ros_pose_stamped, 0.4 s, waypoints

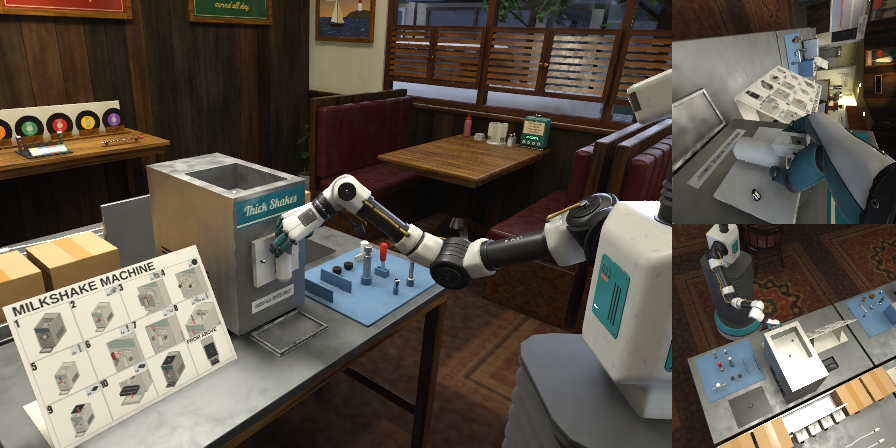R 661 -456 237, 55 -38 -75, 55 83 -2, 32, tips 16 23 124, 23 71 126, 7 69 126, -10 43 56, -22 42 51. Base. Camera 490 689 759, 3 -93 -36, -100 -4 3
pose: {position: {x: 0.6612, y: -0.4558, z: 0.2370}, orientation: {x: 0.268, y: 0.896, z: -0.110, w: 0.337}}
gripper: {position: 0.0319}
thumb: {thumb_x: 0.0160, thumb_y: 0.0229, thumb_z: 0.1240}
index: {index_x: 0.0233, index_y: 0.0708, index_z: 0.1255}
middle: {middle_x: 0.0067, middle_y: 0.0688, middle_z: 0.1255}
ring: {ring_x: -0.0103, ring_y: 0.0429, ring_z: 0.0558}
little: {little_x: -0.0219, little_y: 0.0419, little_z: 0.0512}
base: {forward: 0.0000, left: 0.0000, turn_left: 0.000}

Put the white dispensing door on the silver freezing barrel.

pose: {position: {x: 0.6642, y: -0.4588, z: 0.2380}, orientation: {x: 0.267, y: 0.896, z: -0.111, w: 0.339}}
gripper: {position: 0.0168}
thumb: {thumb_x: 0.0144, thumb_y: 0.0560, thumb_z: 0.1120}
index: {index_x: 0.0207, index_y: 0.0505, index_z: 0.1194}
middle: {middle_x: 0.0060, middle_y: 0.0523, middle_z: 0.1188}
ring: {ring_x: -0.0106, ring_y: 0.0424, ring_z: 0.0563}
little: {little_x: -0.0215, little_y: 0.0419, little_z: 0.0512}
